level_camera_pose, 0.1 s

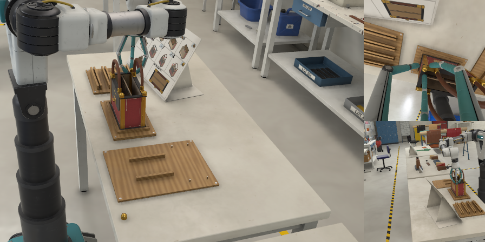R -140 753 1570, -4 100 -5, 8 -5 -100, 32, tips 0 -22 200, 20 11 199, -19 12 199. Base. Camera 909, 4 53 85, 100 -8 0
R465688643496600495508495400032t500500500i500500500m500500500 B500500500

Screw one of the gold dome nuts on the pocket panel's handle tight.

R465688643498600494539495408023t500506498i493496498m507495498
